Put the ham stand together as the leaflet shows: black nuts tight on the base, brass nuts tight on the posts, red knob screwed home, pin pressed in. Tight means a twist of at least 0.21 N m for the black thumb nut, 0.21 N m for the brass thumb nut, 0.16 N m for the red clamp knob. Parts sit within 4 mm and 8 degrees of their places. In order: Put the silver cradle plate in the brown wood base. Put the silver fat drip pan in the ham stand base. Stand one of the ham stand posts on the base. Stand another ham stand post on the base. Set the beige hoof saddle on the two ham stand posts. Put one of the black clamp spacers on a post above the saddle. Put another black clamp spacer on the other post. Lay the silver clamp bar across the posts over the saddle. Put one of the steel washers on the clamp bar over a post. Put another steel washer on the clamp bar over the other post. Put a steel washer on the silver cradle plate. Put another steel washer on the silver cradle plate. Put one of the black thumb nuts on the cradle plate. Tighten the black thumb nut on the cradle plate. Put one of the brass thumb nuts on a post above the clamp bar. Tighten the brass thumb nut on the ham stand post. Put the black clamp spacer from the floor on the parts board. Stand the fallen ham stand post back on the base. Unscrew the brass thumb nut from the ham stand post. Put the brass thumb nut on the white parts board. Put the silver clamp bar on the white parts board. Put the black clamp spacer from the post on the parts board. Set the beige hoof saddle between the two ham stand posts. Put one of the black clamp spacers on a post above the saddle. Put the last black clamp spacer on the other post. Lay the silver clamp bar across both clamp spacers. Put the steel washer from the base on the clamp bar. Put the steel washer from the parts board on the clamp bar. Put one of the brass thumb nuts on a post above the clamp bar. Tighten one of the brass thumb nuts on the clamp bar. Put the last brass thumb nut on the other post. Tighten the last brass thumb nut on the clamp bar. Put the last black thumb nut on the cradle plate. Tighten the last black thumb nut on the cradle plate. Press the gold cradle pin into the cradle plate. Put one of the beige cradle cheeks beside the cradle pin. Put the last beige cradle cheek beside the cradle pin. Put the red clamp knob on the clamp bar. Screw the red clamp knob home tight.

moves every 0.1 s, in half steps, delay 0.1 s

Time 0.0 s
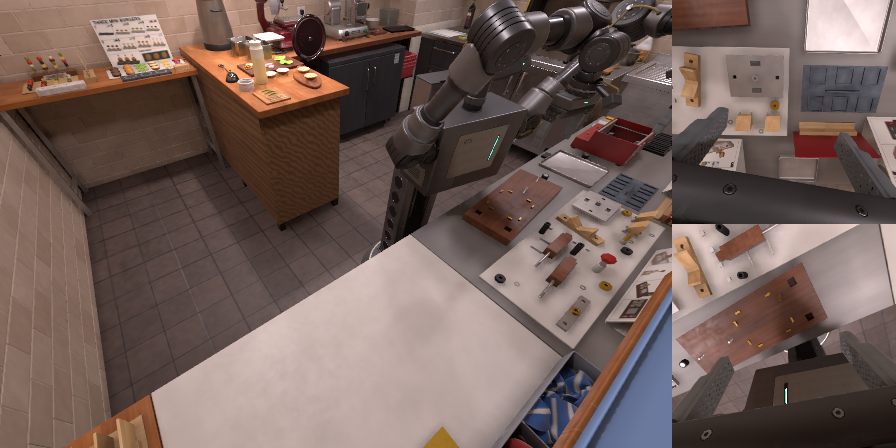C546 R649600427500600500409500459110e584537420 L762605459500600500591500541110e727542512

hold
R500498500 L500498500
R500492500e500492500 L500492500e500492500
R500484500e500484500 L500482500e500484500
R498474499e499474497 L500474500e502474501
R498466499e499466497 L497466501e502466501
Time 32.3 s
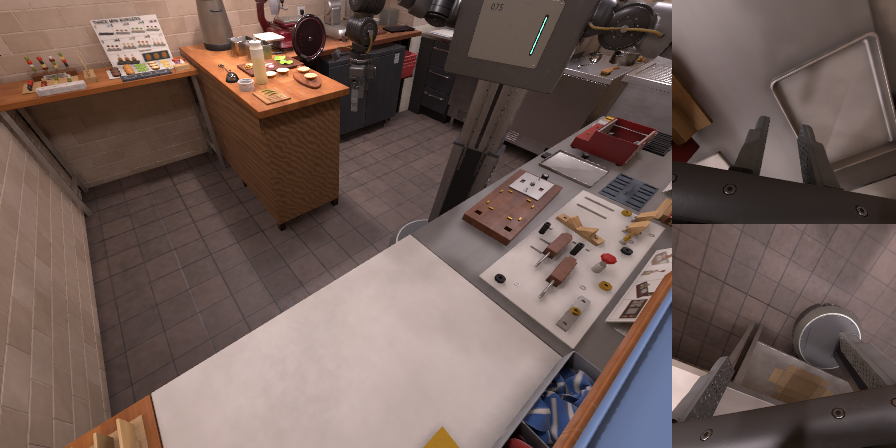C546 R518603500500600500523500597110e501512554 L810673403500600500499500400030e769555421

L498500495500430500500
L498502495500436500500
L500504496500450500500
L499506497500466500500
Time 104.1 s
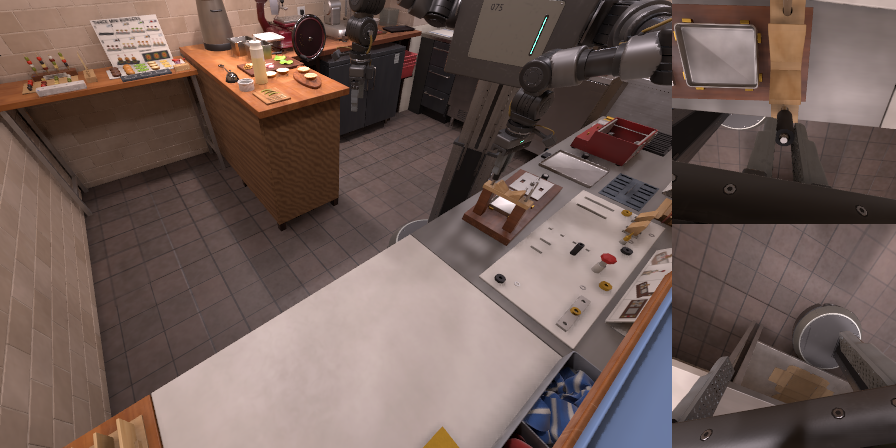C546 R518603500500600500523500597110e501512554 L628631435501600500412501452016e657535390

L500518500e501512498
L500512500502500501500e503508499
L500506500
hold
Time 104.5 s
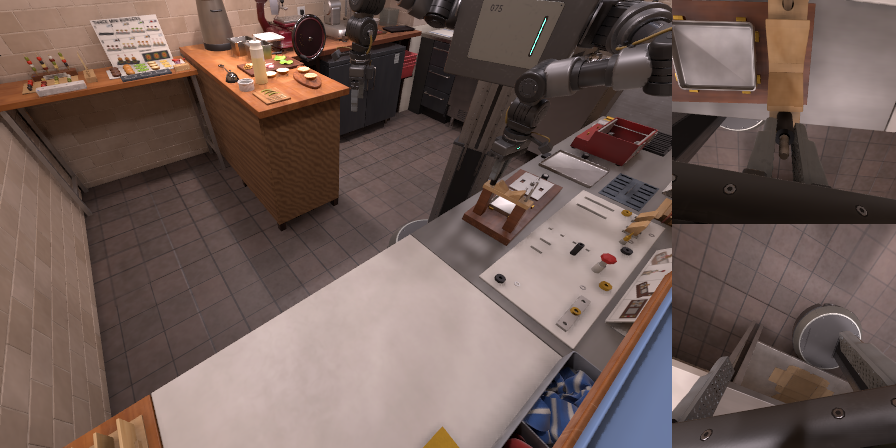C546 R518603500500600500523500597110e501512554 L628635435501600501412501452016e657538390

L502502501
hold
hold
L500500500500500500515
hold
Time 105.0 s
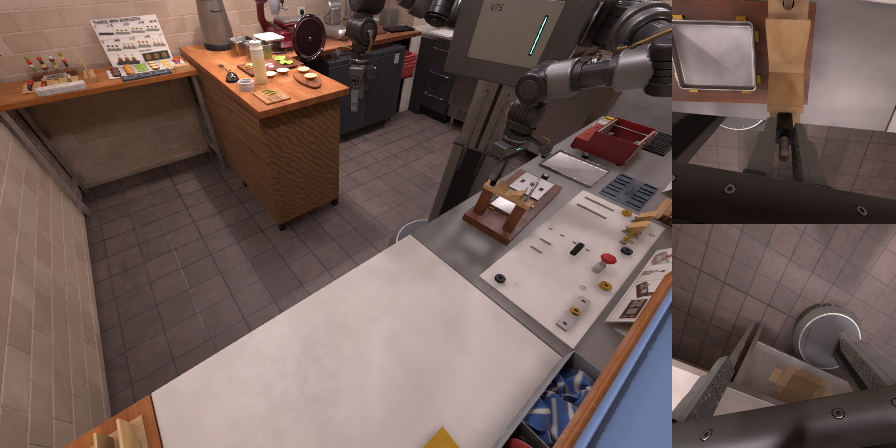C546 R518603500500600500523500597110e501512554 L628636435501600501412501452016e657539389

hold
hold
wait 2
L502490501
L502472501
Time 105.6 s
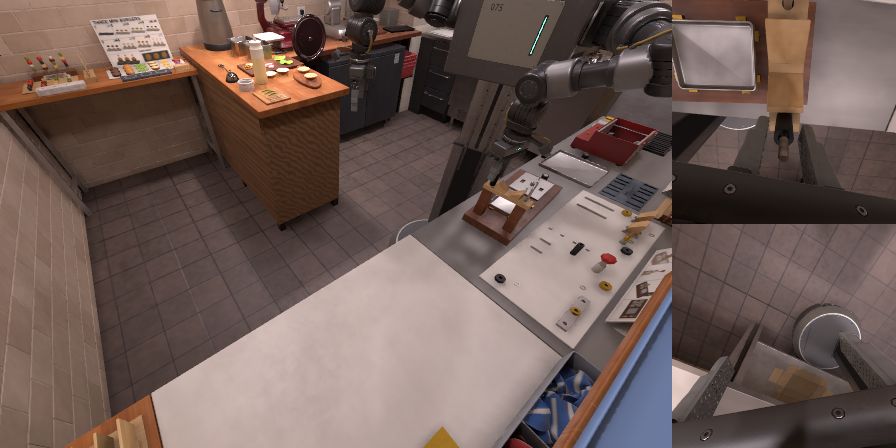C546 R518603500500600500523500597110e501512554 L628636435501600501412501452031e657539389

L500446500
L500418500
L521418496500500500505
L560448490
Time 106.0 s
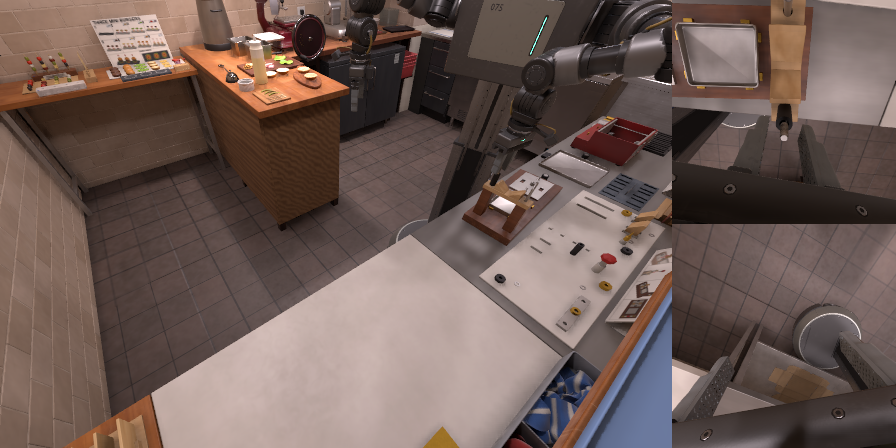C546 R518603500500600500523500597110e501512554 L628626435500600501412501452031e659530389

L582486484
L574508483500500500497e560504481
L557520482e544506488
L545524486e522478498
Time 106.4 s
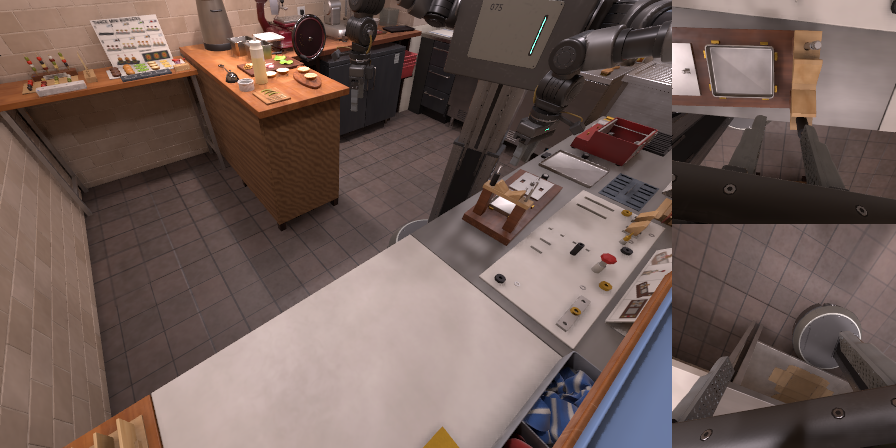C546 R518603500500600500523500597110e501512554 L641620433500600501412500452036e670526386

L541524489e496432516
L556532480e497424518
L578544467e552486493
L592556456e627566466
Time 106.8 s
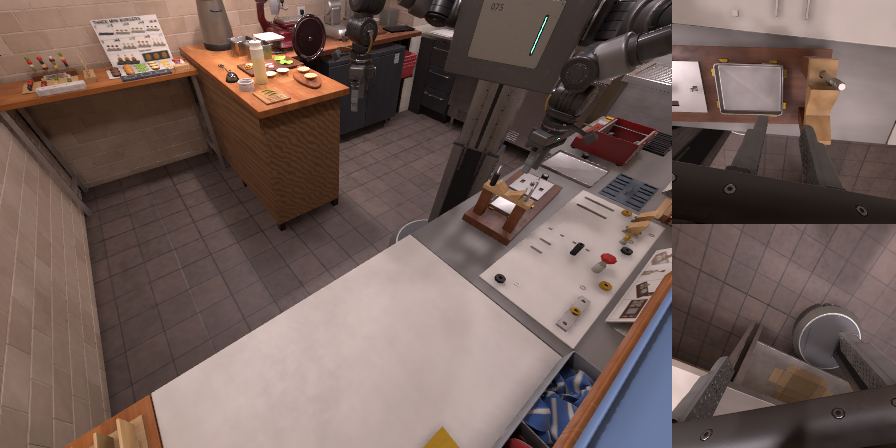C546 R518603500500600500523500597110e501512554 L650626430500600500412500452033e672517388

L595564448e678608463
L592566440e688616484
L586564438e684604509
L579562435e672588530
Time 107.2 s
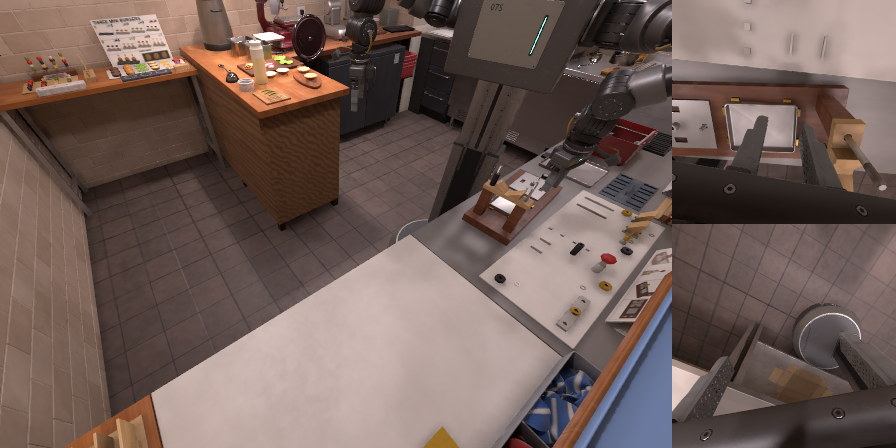C546 R519603499500600500523500597110e501512554 L667638420500600501412501452033e701533383

L571560434497500501500e653574544
L568562429e617554546
L567564422
L559562420
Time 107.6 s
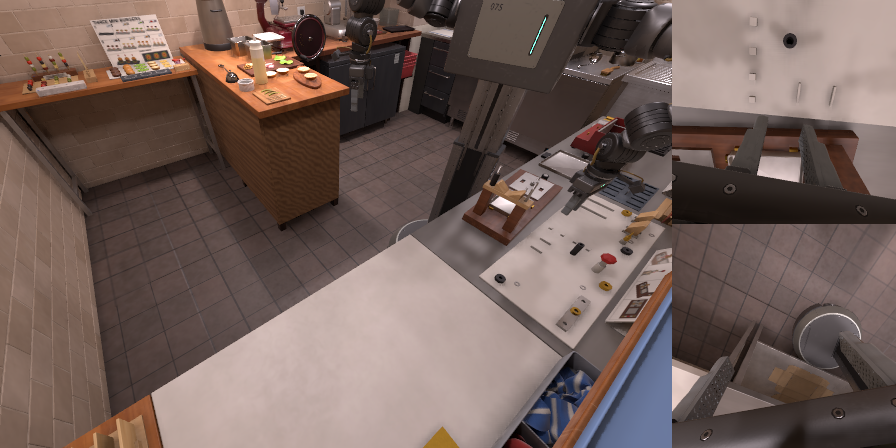C546 R518603500500600500523500597110e501512554 L682650407500600501412500452033e731548390

L550560425
L530552448
L515542474
L503526493
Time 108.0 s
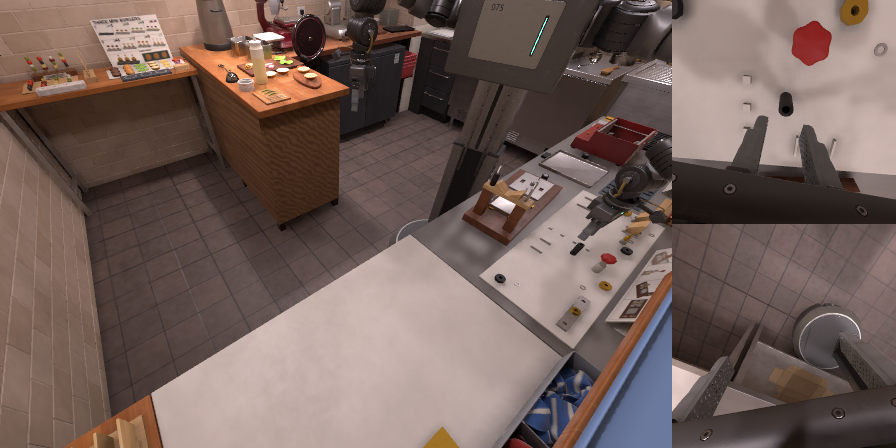C546 R519603499500600500523500597110e501512554 L693662393500600501412500452033e739551394

hold
L498502499
hold
hold
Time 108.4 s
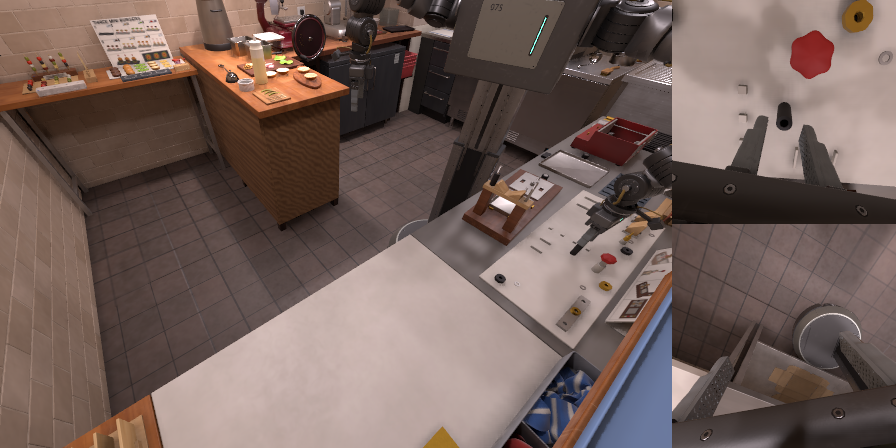C546 R518603500500600500523500597110e501512554 L693665392500600500412500452033e738553394

L497510501498500499500
L497522501
L499530502
L500532500
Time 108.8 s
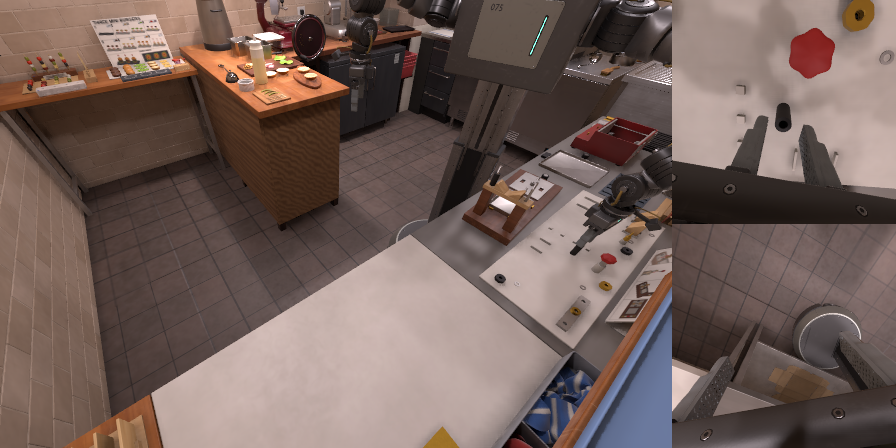C546 R518603500500600500523500597110e501512554 L693667392500600500412500452033e737554393

L500528500
L500524500e495520502
L500514500
hold
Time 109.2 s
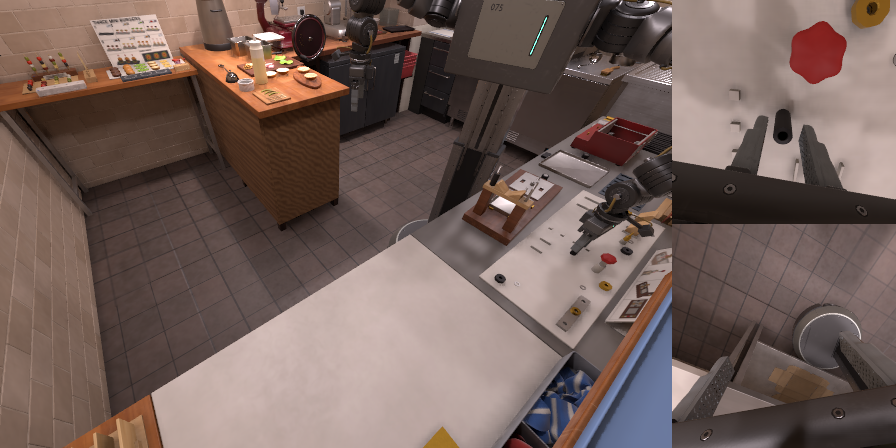C546 R518603500500600500523500597110e501512554 L693673392500600500412500452033e735558393

hold
L502498501500498500466
hold
L500500500
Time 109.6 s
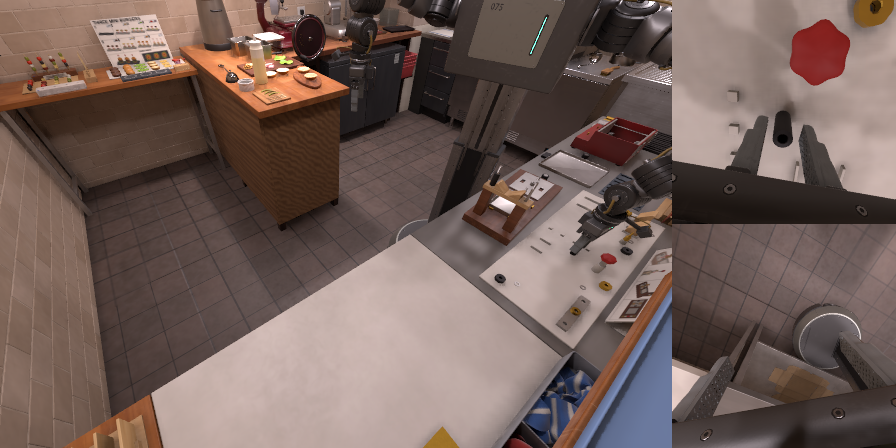C546 R518603500500600500523500597110e501512554 L693673392500600500412500452029e735559393

hold
hold
hold
L500482500
L497462501
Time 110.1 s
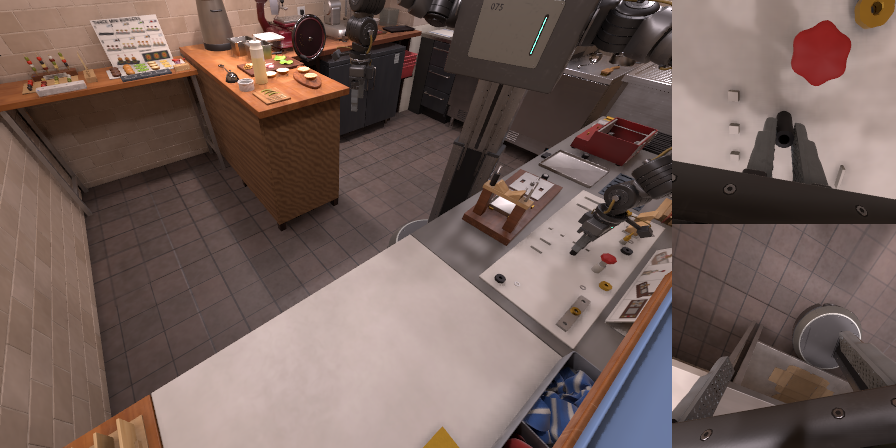C546 R518603500500600500523500597110e501512554 L693673392500600500413500451016e735559393

L486434507
L471418518
L451408525
L439410533
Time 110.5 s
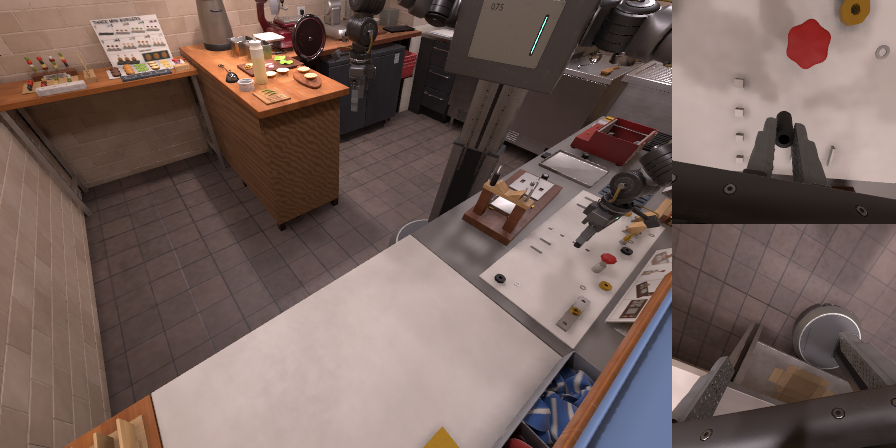C546 R519603500500600500523500597110e501512554 L690662394499600499413499451016e738554394

L430410534
L429410536e439462470
L427410535e427452468
L428410538e418446468
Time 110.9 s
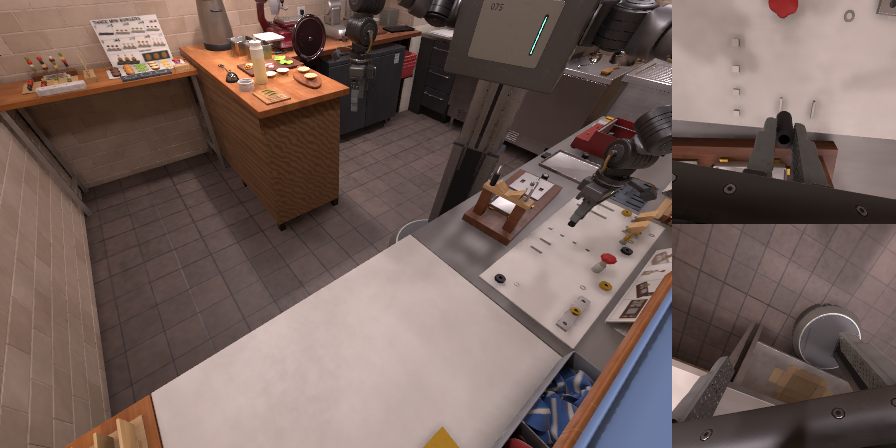C546 R518603500500600500523500597110e501512554 L678645400500600499413499451016e731548390

L428412538e409430473
L428412539e407422479
L424412538e397408488
L423418540e400412496
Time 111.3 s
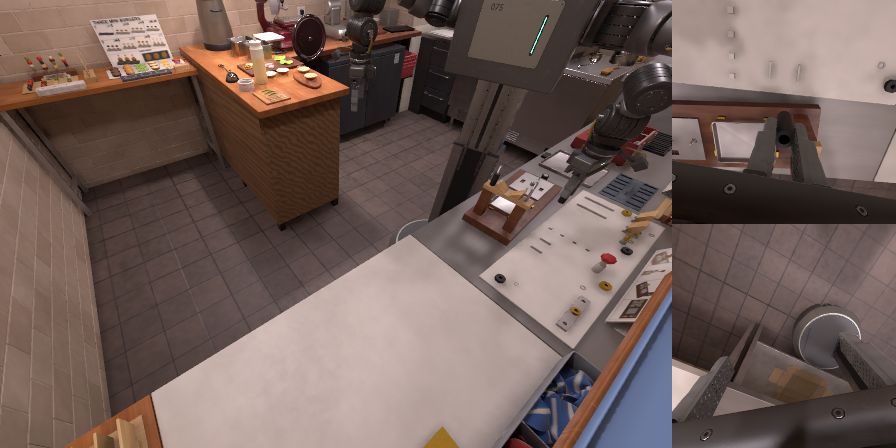C546 R518603500500600500523500597110e501512554 L664628407499600499413499451016e714535384

L423432540e399428504
L425450540e404448508
L445482529e429480503
L468510515
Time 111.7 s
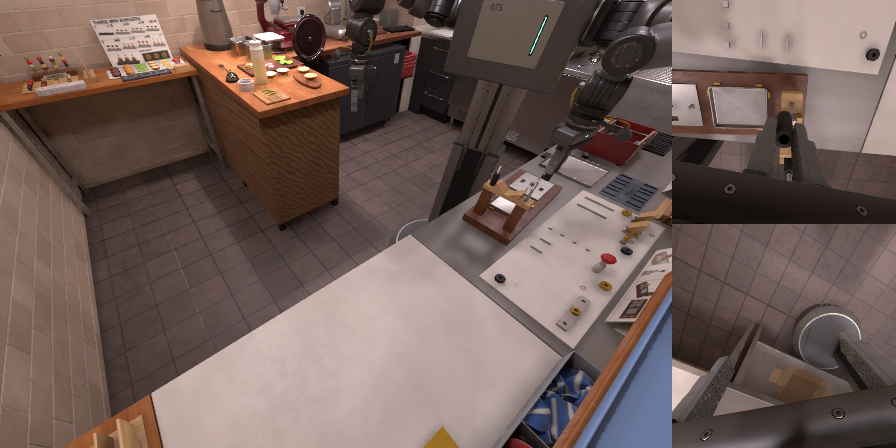C546 R518603500500600500523500597110e501512554 L649614415500600499413500451016e695520384

L490518504
L500510500
hold
hold
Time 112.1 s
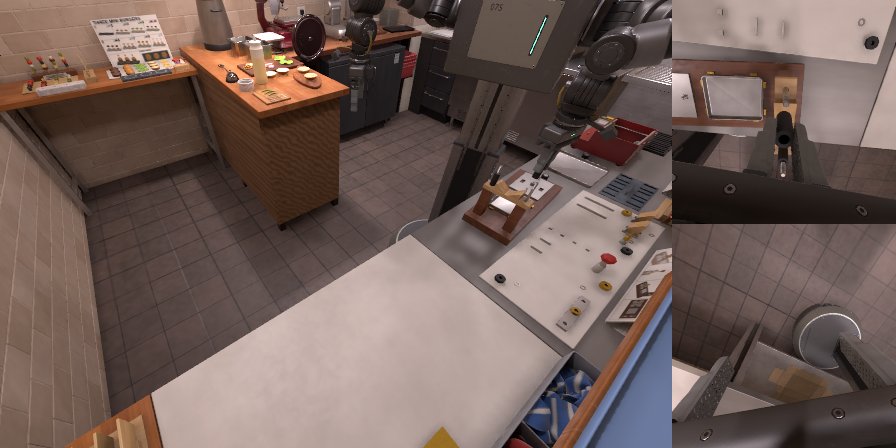C546 R518603500500600500523500597110e501512554 L645615416500600500413500451016e689521384

hold
hold
L504502491500502500500
L508506482
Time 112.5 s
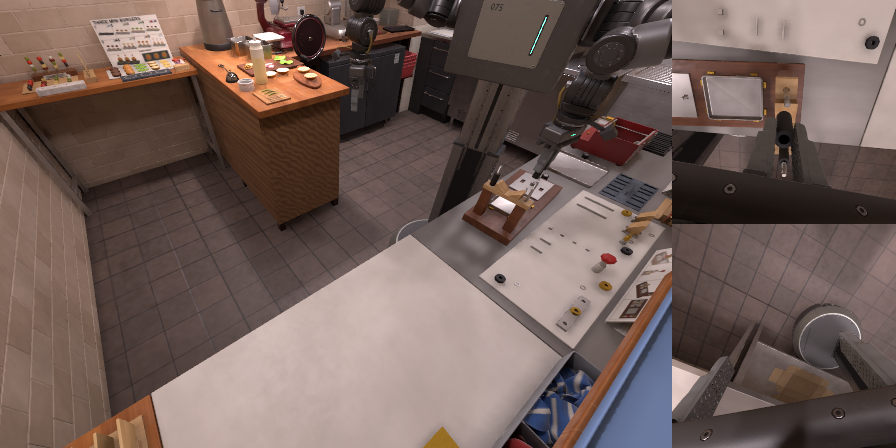C546 R518603500500600500523500597110e501512554 L645615417500600500413500451016e689521384

L509510482
L506510490
L502508496
L498506499
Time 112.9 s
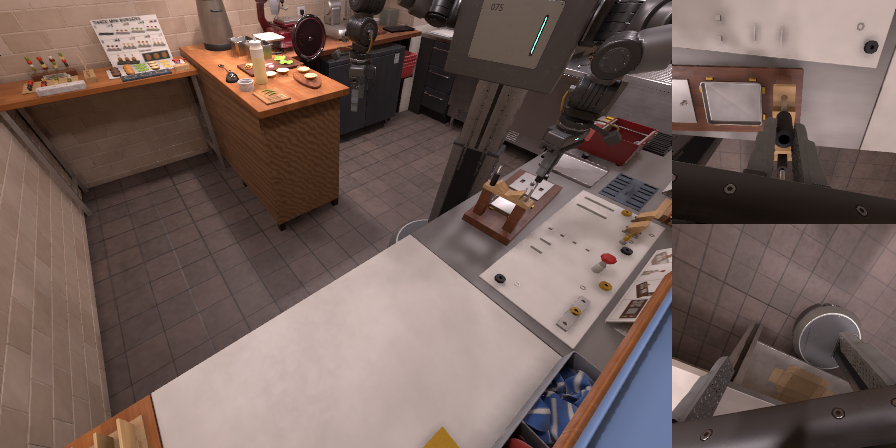C546 R519603500500600500523500597110e501512554 L646617414500600500412500452016e692523384

L498506499
L500508500
hold
hold
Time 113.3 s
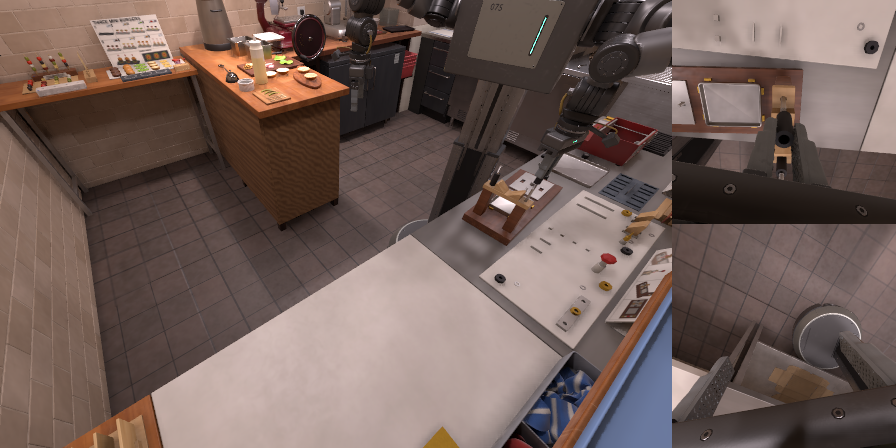C546 R518603500500600500523500597110e501512554 L646618414500600500412500452016e692524383

hold
hold
hold
L500514500
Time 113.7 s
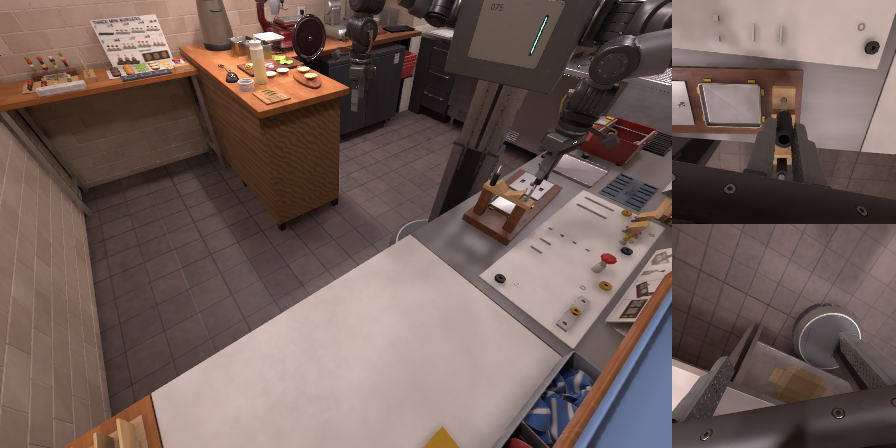C546 R518603500500600500523500597110e501512554 L646619414500600500412500452016e692524383

L500530500
L502544501
L500550500
L500552500
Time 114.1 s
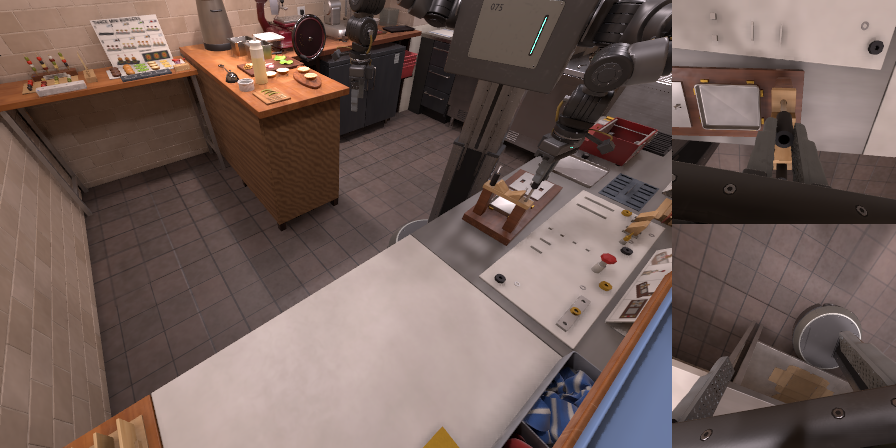C546 R518603500500600500523500597110e501512554 L646624414500600500412500452016e691528383

L500550500
L502538501
L502526501
L500518500e488506502
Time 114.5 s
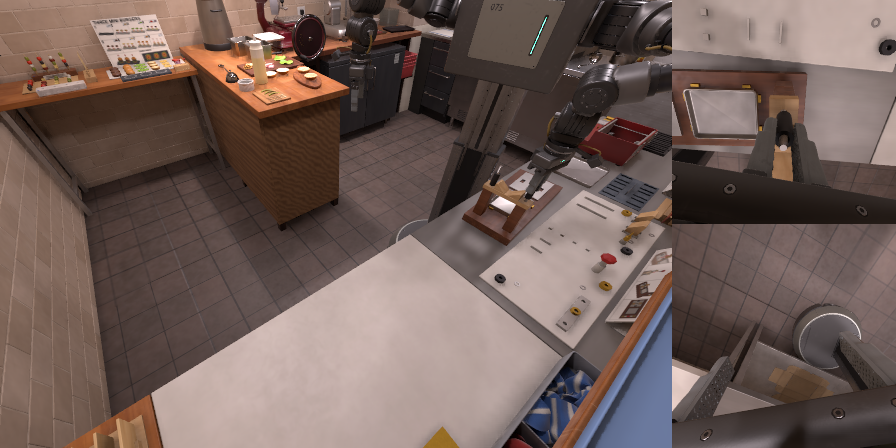C546 R518603500500600500523500597110e501512554 L646633414500600500412500452016e690536382

L499512502e491500501
L500506500e493500501
L500502500500498500500e497506501
hold
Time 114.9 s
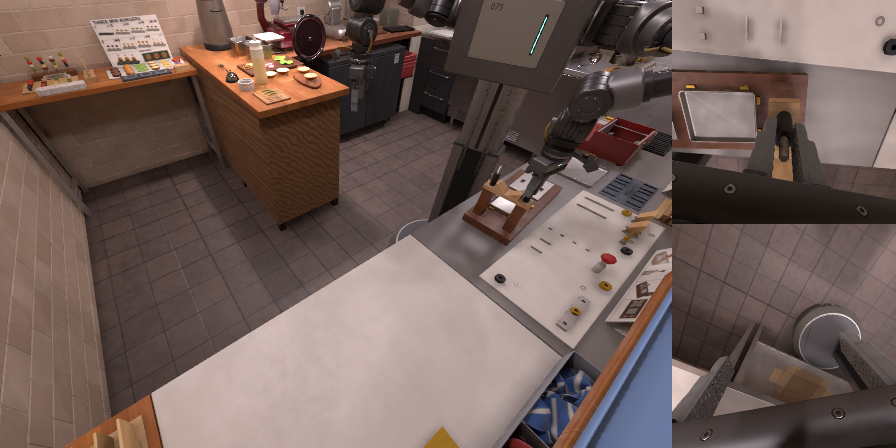C546 R518603500500600500523500597110e501512554 L646636414500600500412500452016e688537382

hold
hold
L500500500500500500516
hold
hold
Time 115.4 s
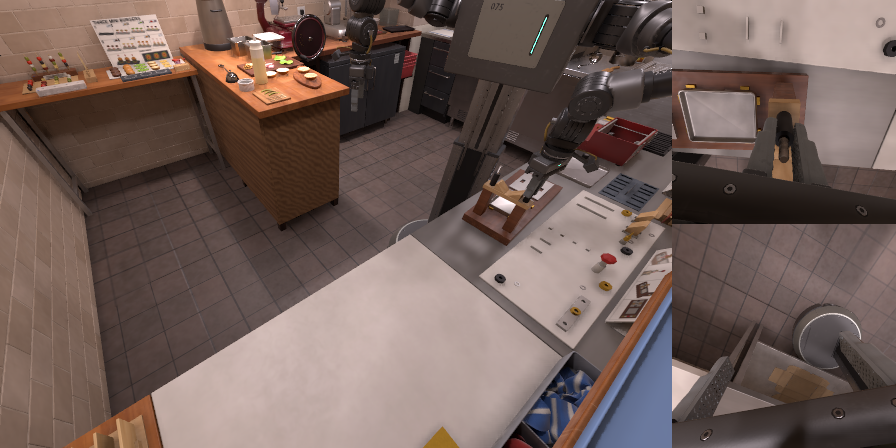C546 R518603500500600500523500597110e501512554 L646636414500600500413500451016e688538382

hold
hold
hold
L500490500
L500472500
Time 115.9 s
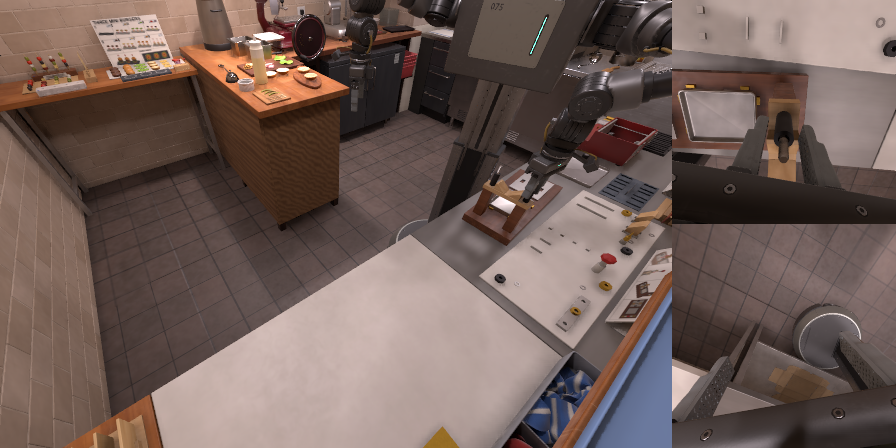C546 R518603500500600500523500597110e501512554 L646636414500600500413500451032e688538382

L500446500
L502418501
L514432482500488500510
L534480454500466500500
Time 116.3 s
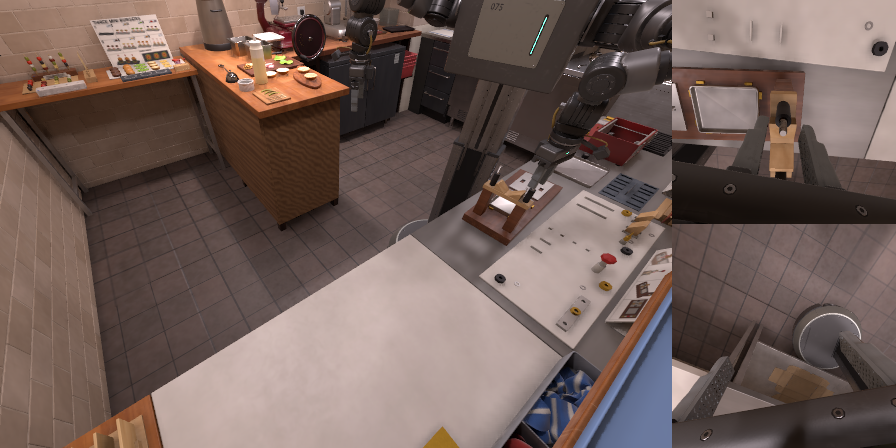C546 R518603500500600500523500597110e501512554 L646624413500600499413500451032e690531383

L552532426501446498500
L558558411501438498500e586540501
L551566407500436500500e576538503
L544564408499438502500e558534507
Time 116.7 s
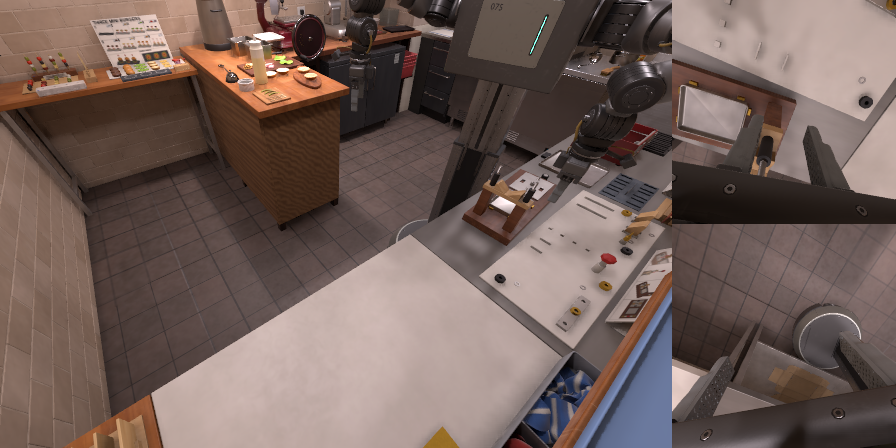C546 R518603500500600500523500597110e501512554 L655630400501600500435501424042e704532383

L537564409500436500500e543536505
L531564409500436500500
L524566406498436499500
L519566402497436501500
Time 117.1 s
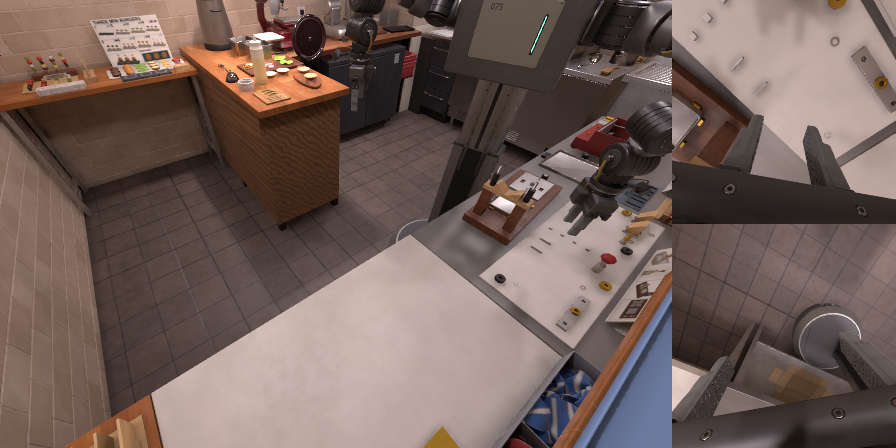C546 R518603500500600500523500597110e501512554 L663642382500600501473501404042e713539384

L511566401497436501500
L505566398497436501500
L498564400497438501500
L491562401500438500500
